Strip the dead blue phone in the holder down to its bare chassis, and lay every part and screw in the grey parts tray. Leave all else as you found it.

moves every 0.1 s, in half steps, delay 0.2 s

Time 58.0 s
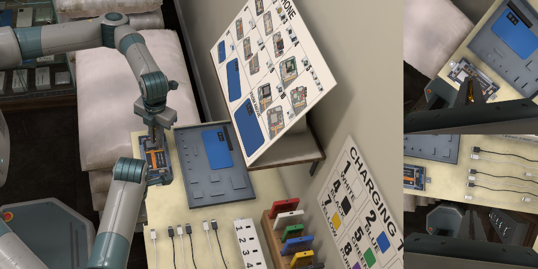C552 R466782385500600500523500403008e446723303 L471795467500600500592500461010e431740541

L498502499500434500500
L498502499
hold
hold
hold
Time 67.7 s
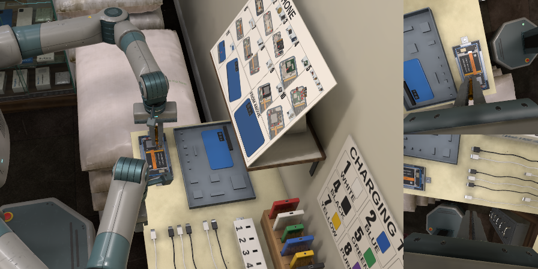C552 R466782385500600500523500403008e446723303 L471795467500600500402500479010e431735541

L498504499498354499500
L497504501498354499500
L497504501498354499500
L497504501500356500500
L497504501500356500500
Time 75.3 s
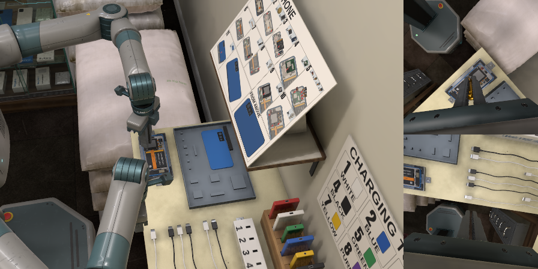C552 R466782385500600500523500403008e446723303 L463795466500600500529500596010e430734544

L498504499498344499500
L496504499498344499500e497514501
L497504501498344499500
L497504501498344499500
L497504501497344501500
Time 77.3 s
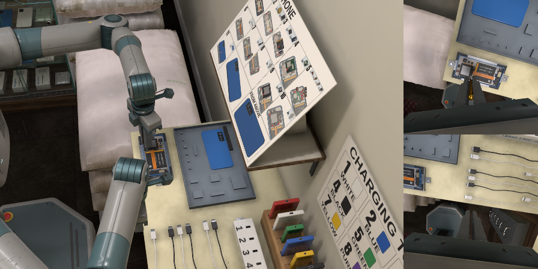C552 R466782385500600500523500403008e446723303 L463795466500600500568500426010e430743542

L497504501500392500500
L497504501498436499500
hold
hold
hold
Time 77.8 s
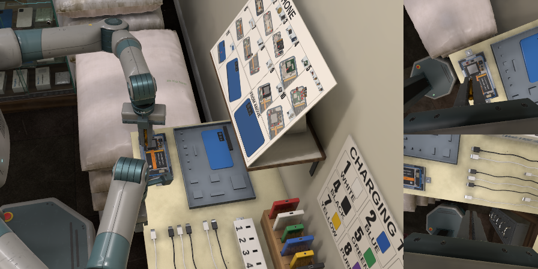C552 R466782385500600500523500403008e446723303 L463795466500600500600500502010e430746541

hold
L497500501e503490499
L497498501500506500500e503474503
L497496501500546500500e501466509
L497496501500590500500
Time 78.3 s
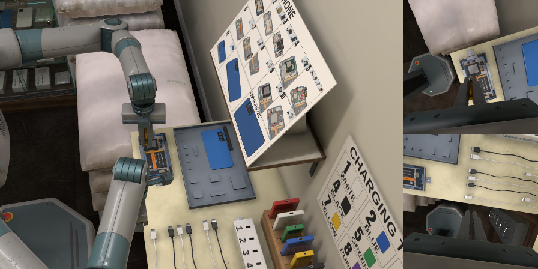C552 R466782385500600500523500403008e446723303 L463795466500600500600500507010e430746542

L497496501501626498500
L499498502500642500500
L499496502500650500500e501482503
L499496502500652500500
L500496500500652500500
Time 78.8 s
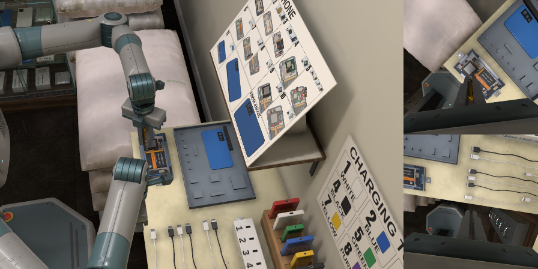C552 R466782385500600500523500403008e446723303 L463795466500600500588500453010e430740543

L498498499500652500500
L498498499500652500500
L498498499500654500500
L498498499500654500500e503486499
L497500501501654498500
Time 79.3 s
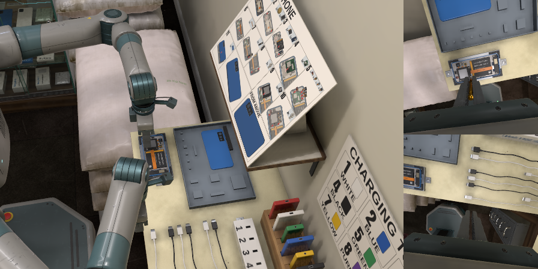C552 R466782385500600500523500403008e446723303 L463794465500600500505500400010e430738543

L496500501501654498500
L496498501500652500500
L496498501500652500500
L497498501500652500500
L497498501500654500500
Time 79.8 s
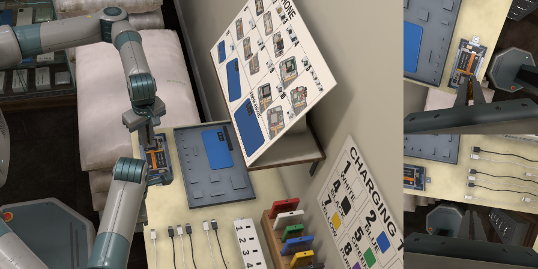C552 R466782385500600500523500403008e446723303 L463795465500600500416500446010e430736543

L497498501500654500500e499492504
L497498501500654500500
L497498501500654500500
L497500501498652499500
L497500501498652499500
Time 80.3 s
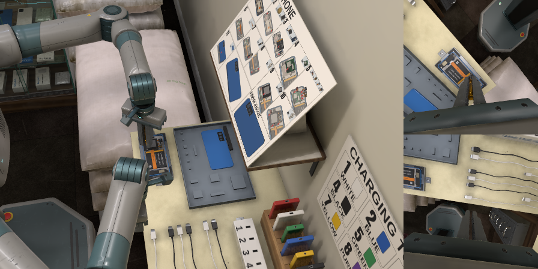C552 R466782385500600500523500403008e446723303 L463794465500600500411500545010e431734543

L497498501498652499500e499492504
L497498503501654498500
L497498503501654498500
L497498503500654500500
L497498501500654500500
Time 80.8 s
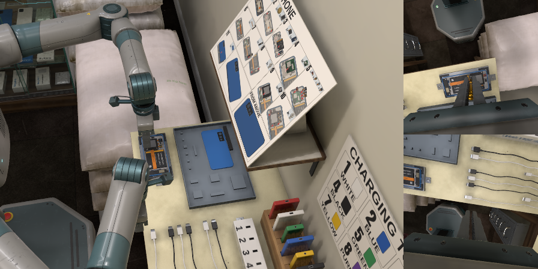C552 R466782385500600500523500403008e446723303 L463795465500600500493500600010e430733544

L497498501500646500500
L497502501500608500500
L497504503500554500500
L497504503500480500500e500500500
L497504501500418500500
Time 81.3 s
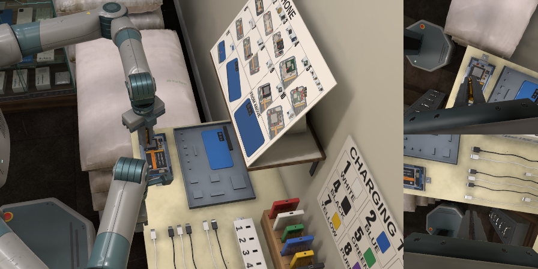C552 R466782385500600500523500403008e446723303 L463795466500600500579500561010e430732544

L497504501500376500500
L497504501500354500500
L497504501500346500500
L497504501500344500500
L497504501500344500500e501508498
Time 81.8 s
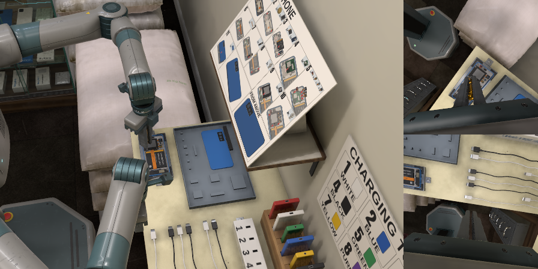C552 R466782385500600500523500403008e446723303 L463795465500600500545500589010e430732544

L497504501500344500500
L499502502500344500500
L499502502500344500500
L499502502500344500500
L497502501500344500500
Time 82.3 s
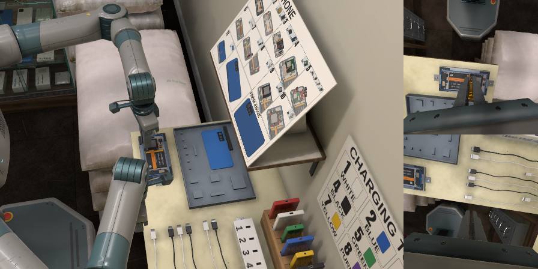C552 R466782385500600500523500403008e446723303 L463795465500600500446500584010e430734544

L498502499500342500500e501508496
L498502499500342500500
L500502500500342500500
L500502500500344500500
L499502502498344499500
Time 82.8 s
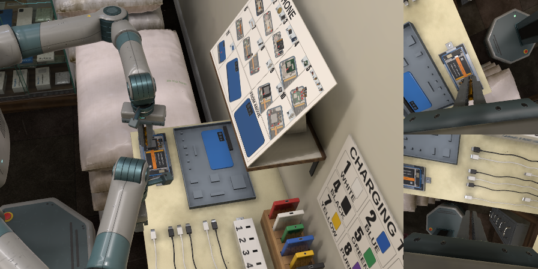C552 R466782385500600500523500403008e446723303 L463795465500600500400500495010e430735543

L497502501498344499500
L497502501498344499500e497516501
L497502501498344499500
L497502501497342501500
L497502501497342501500
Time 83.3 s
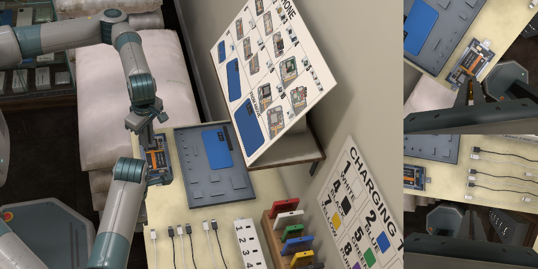C552 R466782385500600500523500403008e446723303 L463795465501600500454500411010e430738543

L497502501499342502500e498514499
L497502501500344500500
L496502501500344500500
L496502501500344500500
L495502503498344499500e498516499
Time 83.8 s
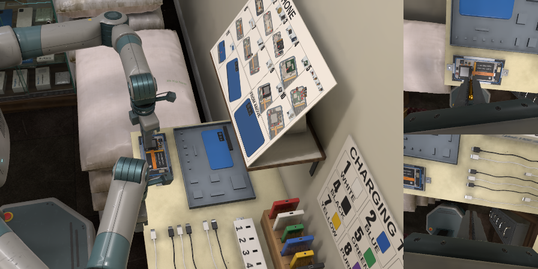C552 R466782385500600500523500403008e446723303 L463795466500600500553500415010e430740543

L495502503498350499500
L495502503498390499500
L496502501500434500500
hold
hold
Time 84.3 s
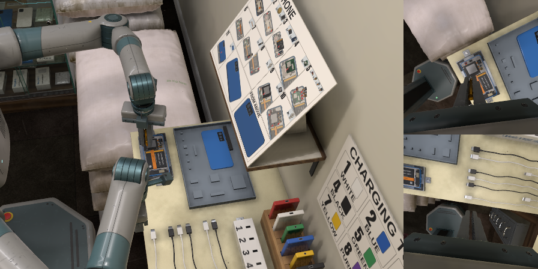C552 R466782385500600500523500403008e446723303 L463795466501600500600499498010e430742542

hold
hold
L496500501
L497496501498506499500
L497496501500542500500
L497496501500584500500
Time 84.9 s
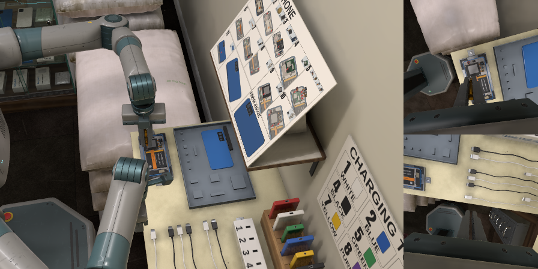C552 R466782385500600500523500403008e446723303 L463795466500600500599499510010e430743542

L497496501500618500500
L497498501500634500500
L499498502500640500500
L499498502500642500500e502484501
L499498502500644500500
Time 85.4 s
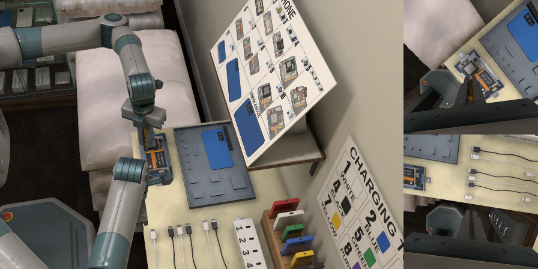C552 R466782385500600500523500403008e446723303 L463794465500600500591500458010e430741543

L497498501500644500500
L498498499500644500500
L498498499500644500500
L498498499500644500500
L496498499500644500500
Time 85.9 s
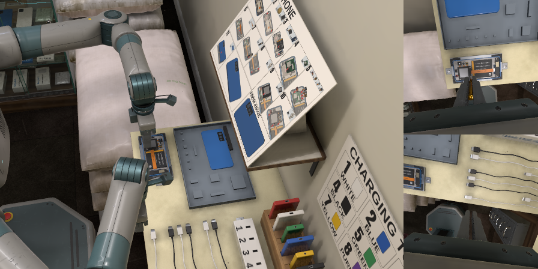C552 R466782385500600500523500403008e446723303 L463795466500600500517500401010e430739543

L496498499501644498500e503486497
L496498501501644498500
L497498501501644498500
L497498501500644500500
L497498501500644500500
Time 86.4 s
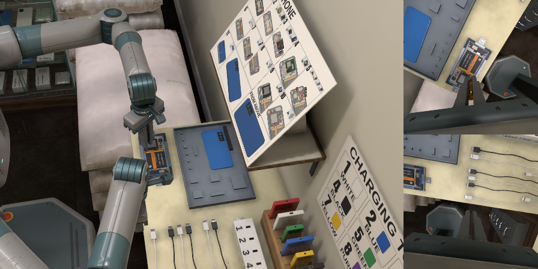C552 R466782385500600500523500403008e446723303 L463794465500600500435500424010e430737543

L497498501500644500500
L497498503500644500500
L497498503500644500500e499492504
L497498503501644498500
L497498503501644498500
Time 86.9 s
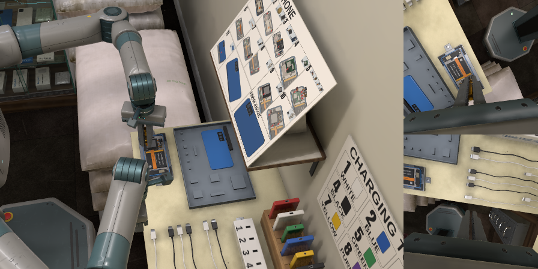C552 R466782385500600500523500403008e446723303 L463794465500600500402500521010e430735543

L497500501500644500500
L497500501500644500500
L497500501500644500500
L497498501500644500500e499492504
L497498501500644500500
